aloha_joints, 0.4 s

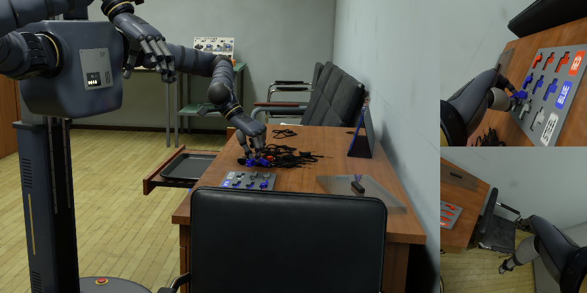R joints 113 63 -83 123 -98 90 -120, 471 -236 1116, 0 0 -100, 100 0 0, 96, tips 15 -12 123, 21 106 124, 4 106 125, -13 107 122, -28 104 102. L joints 71 52 -91 117 29 -63 60, 546 179 839, 17 13 -98, -95 30 -13, 0, tips 15 -39 124, 16 -58 125, 7 -44 65, -10 -41 58, -21 -41 52. Torso joints 641. Base. Camera 1122 -1148 1234, -45 86 -24, 89 46 1
[1.243, 0.904, -1.583, 2.040, 0.504, -1.103, 1.051, 0.00, 0.015, -0.039, 0.124, 0.016, -0.058, 0.125, 0.007, -0.044, 0.065, -0.010, -0.041, 0.058, -0.021, -0.041, 0.052, 1.980, 1.092, -1.440, 2.140, -1.705, 1.563, -2.100, 1.00, 0.015, -0.012, 0.123, 0.021, 0.106, 0.124, 0.004, 0.106, 0.125, -0.013, 0.107, 0.122, -0.028, 0.104, 0.102, 0.641, 0.000, 0.000, 0.000]

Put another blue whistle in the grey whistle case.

[1.137, 0.655, -1.537, 1.965, 0.296, -1.567, 1.559, 0.00, 0.016, -0.046, 0.122, 0.017, -0.052, 0.124, 0.007, -0.044, 0.065, -0.010, -0.041, 0.057, -0.021, -0.041, 0.052, 1.983, 1.089, -1.438, 2.137, -1.701, 1.566, -2.101, 1.00, 0.015, -0.012, 0.123, 0.021, 0.106, 0.124, 0.004, 0.106, 0.125, -0.013, 0.107, 0.122, -0.028, 0.104, 0.102, 0.639, 0.000, 0.000, 0.000]
